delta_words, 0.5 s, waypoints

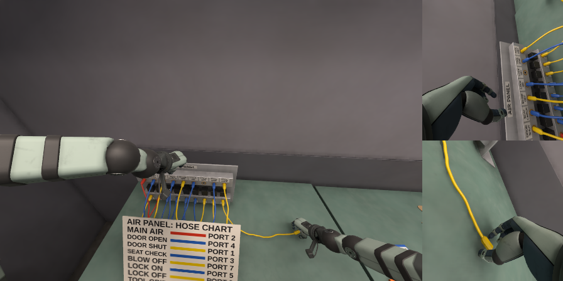R 421 765 305, 12 99 6, -32 -2 95, 17, tips 13 19 105, 13 60 105, 6 37 62, -8 34 55. L -132 393 372, -28 88 38, -71 7 -70, 17, tips 12 -19 105, 13 -60 105, 5 -36 62, -8 -34 55. Base. Camera 1598, 0 58 82, 100 0 0

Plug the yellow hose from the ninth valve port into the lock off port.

R right 0 close 7t500504499i500495500m500500500r500500500 L right 0 tipaway 0 open 1t500500500m500500501r500500499 B500500500
